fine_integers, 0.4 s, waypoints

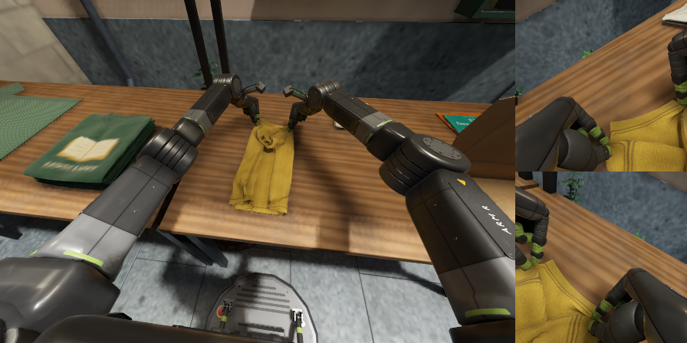R 725 -52 837, -8 26 -96, 99 9 -6, 0, tips 15 32 125, 17 48 124, 6 44 63, -10 42 56, -22 41 51. L 745 89 837, -9 -25 -96, -98 17 5, 0, tips 14 -38 125, 16 -53 126, 7 -45 62, -10 -43 56, -22 -42 51. Base. Camera 133 9 1293, 60 8 -79, 11 -99 -1
72547,-5165,83725,-19682,-21301,-2035,0,1544,3201,12495,1717,4780,12443,647,4449,6298,-999,4241,5603,-2174,4143,5100,74468,8856,83749,18759,-22129,1894,0,1418,-3754,12501,1639,-5263,12592,659,-4509,6250,-982,-4298,5578,-2174,-4191,5096,0,0,0

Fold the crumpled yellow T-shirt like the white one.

72589,-5190,84249,-19602,-21400,-2034,33,1644,5001,11995,1992,3418,11893,648,4452,6289,-1002,4298,5583,-2135,4142,5092,74457,8907,84330,18721,-22161,1941,0,1667,-5507,11921,1993,-3504,11859,662,-4433,6311,-994,-4350,5556,-2136,-4191,5094,77,-7,0
